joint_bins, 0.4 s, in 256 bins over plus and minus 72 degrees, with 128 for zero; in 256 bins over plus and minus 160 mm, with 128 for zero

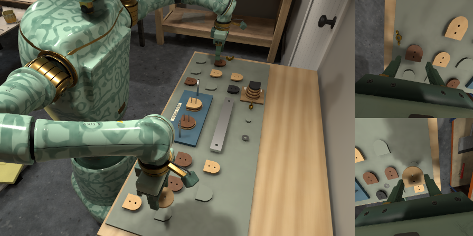R joints 155 61 -147 109 -98 89 -173, 469 -378 108, 1 0 -100, -1 -100 0, 53. L joints 94 72 -78 109 127 -116 75, 469 379 68, 1 0 -100, 0 -100 0, 65. Torso joints 239. Base. Camera 613 -673 686, -22 68 -70, 95 31 0

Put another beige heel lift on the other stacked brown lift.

120 129 137 130 124 130 133 100 127 128 128 127 126 129 127 150 132 128 128 128
